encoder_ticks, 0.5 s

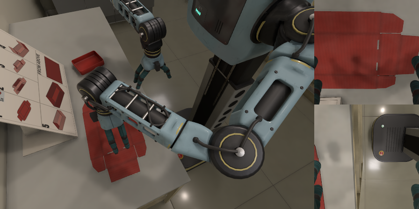R joints 73 34 -99 132 67 -86 -80, 278 -64 90, 0 0 -100, -100 0 0, 112, tips 19 -68 130, 19 71 128, -19 72 128, -19 -71 128. L joints 62 29 -70 92 66 -96 -37, 487 109 110, -1 0 -100, 7 100 0, 112, tips 19 67 130, 19 -71 128, -19 -71 128, -19 71 128. Torso joints 792. Base. Camera 483 385 633, -26 -49 -83, -90 43 3
2880,2434,916,3547,2809,1074,1134,112,19,-68,130,19,71,128,-19,72,128,-19,-71,128,2755,2382,1256,3091,2801,952,1623,112,19,67,130,19,-71,128,-19,-71,128,-19,71,128,792,0,0,2048

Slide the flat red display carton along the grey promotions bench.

2866,2425,901,3527,2786,1088,1131,89,19,-54,132,19,53,133,-19,53,133,-19,-53,133,2760,2321,1242,2991,2778,984,1591,86,19,50,131,19,-50,131,-19,-53,131,-19,50,131,792,0,0,2048
